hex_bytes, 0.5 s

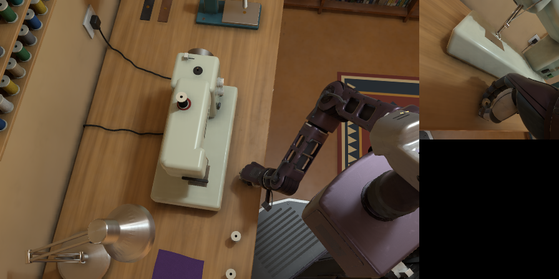R 64 1241 292, 0 100 0, -83 0 56, 17, tips 13 22 105, 20 52 105, 5 52 105, -9 34 55, -18 33 50. Camera 1253, -5 94 33, 100 5 0

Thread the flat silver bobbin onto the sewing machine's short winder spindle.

7E18465A47F87ED81AFEC80B8817D47F77C77EC8017C87DF8008007E78027FF7E9
